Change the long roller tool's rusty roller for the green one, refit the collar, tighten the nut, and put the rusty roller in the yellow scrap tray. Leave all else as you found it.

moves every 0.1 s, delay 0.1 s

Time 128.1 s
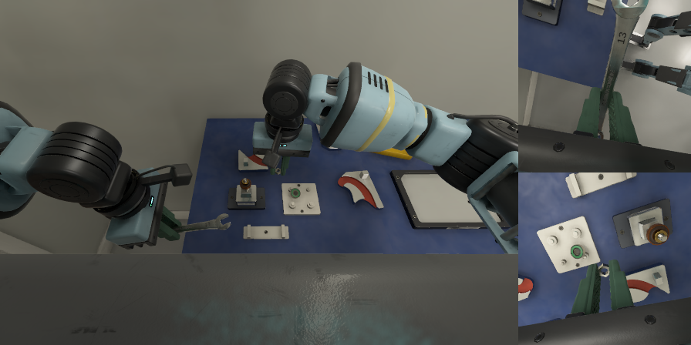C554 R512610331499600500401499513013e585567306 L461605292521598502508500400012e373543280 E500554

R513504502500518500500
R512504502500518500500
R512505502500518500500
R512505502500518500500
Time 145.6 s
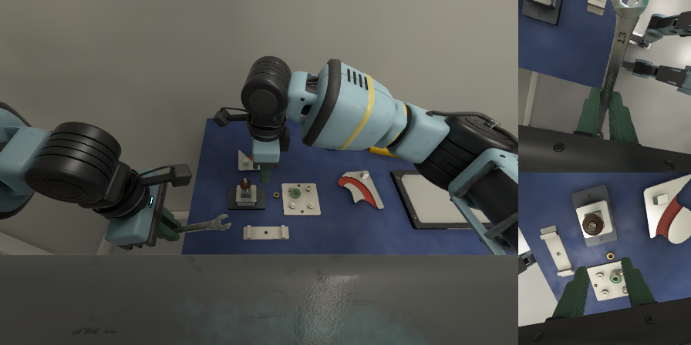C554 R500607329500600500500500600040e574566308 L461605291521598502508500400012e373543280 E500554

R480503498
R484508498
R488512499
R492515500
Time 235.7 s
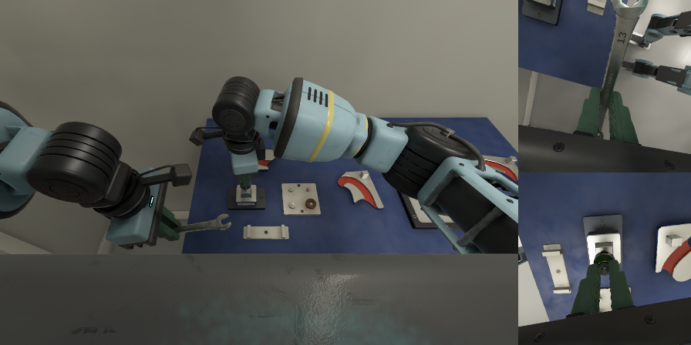C554 R492615328501600500488501599013e565571307 L461605292521598502508500400012e373543280 E500554

R500500500500536500500
R500500500500539500500
R500500500501540500500
R500500500501540500500
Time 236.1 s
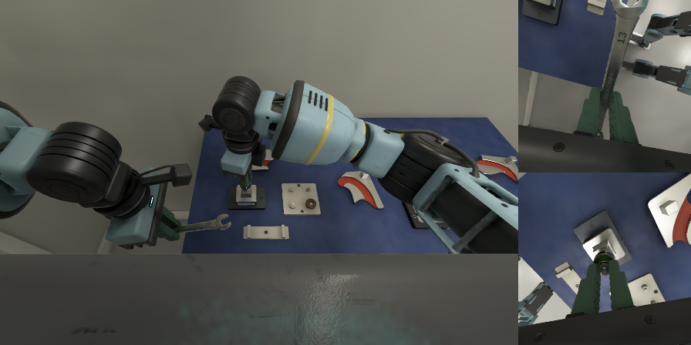C554 R492615328501600499543500590013e564574306 L461605292521598502508500400012e373543280 E500554

R500500500500539500500
R500500500500539500500
R500500500500540500500
R500500500500540500500
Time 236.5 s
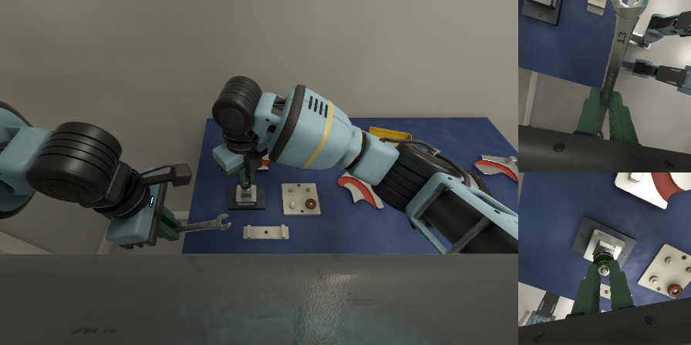C554 R492615328501600499586500550013e562579304 L461605292521598502508500400012e373543280 E500554

R500500500501540500500
R500500500501539500500
R499500500500539500500
R499501500500540500500
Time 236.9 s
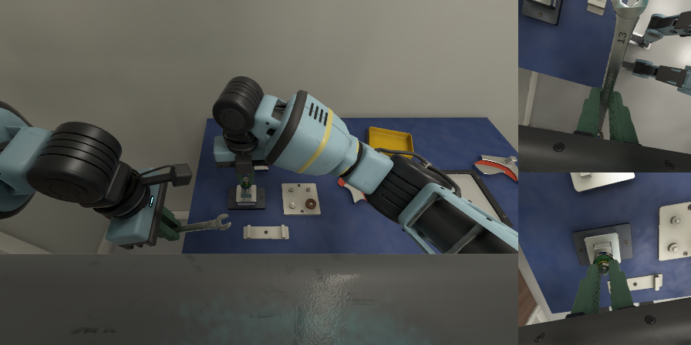C554 R492615328500600499599500485013e560584302 L461605292521598502508500400012e373543281 E500554

R500501500500540500500
R500501500500539500500
R500500500501539500500
R500500500501540500500
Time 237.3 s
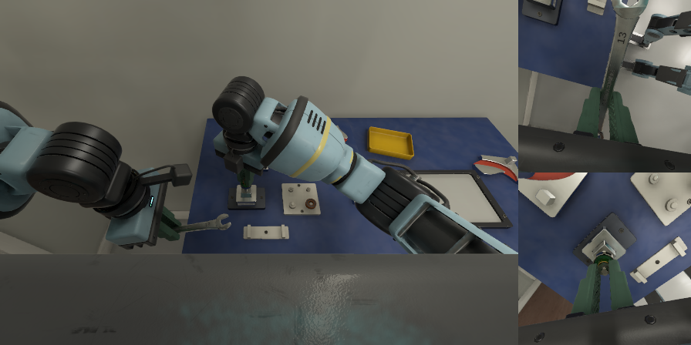C554 R492615328500600500578500438013e557588298 L461605292521598502508500400012e373543281 E500554

R500500500500540500500
R500500500500539500500
R500500500500539500500
R500500500500531500500
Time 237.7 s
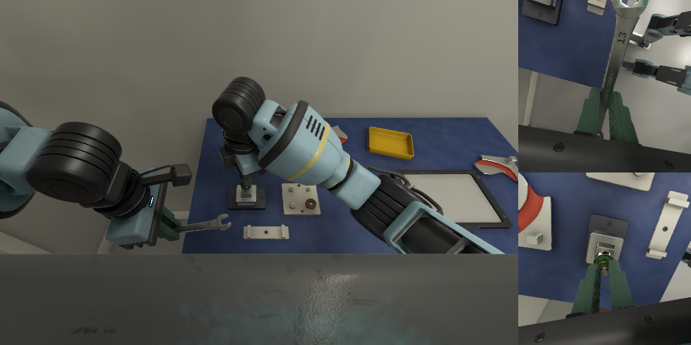C554 R492616328500600500524500403013e556590297 L461605292521598502508500400012e373543280 E500554

R500500500501515500500
hold
R501500500500500500500
hold
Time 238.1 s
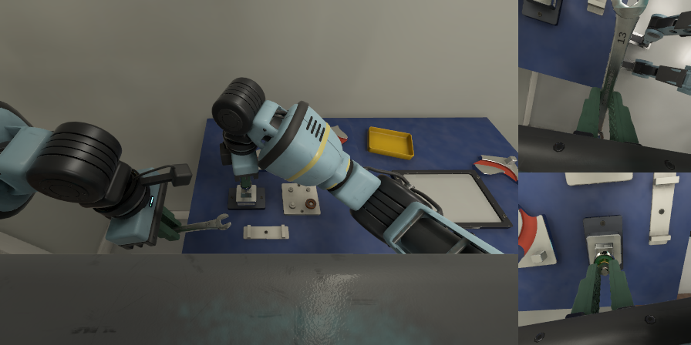C554 R492616328499600500517501401013e556590297 L461605292521598502508500400012e373543280 E500554

hold
R500500500500500500515
R500500500500500500509
hold
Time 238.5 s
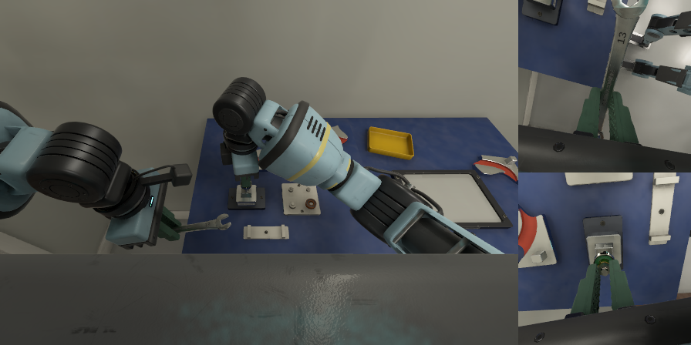C554 R492616328499600500517500401022e556590297 L461605292521598502508500400012e373543281 E500554

hold
hold
hold
R500500500500489500500
R500500500500469500500
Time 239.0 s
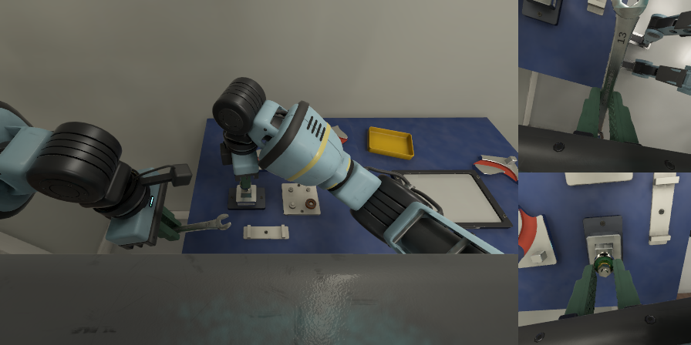C554 R492616328499600500523500403022e556590297 L461605292521598502508500400012e373543280 E500554

R500500500500455500500
R500499500500451500500
R500500500500451500500
R500500500500450500500
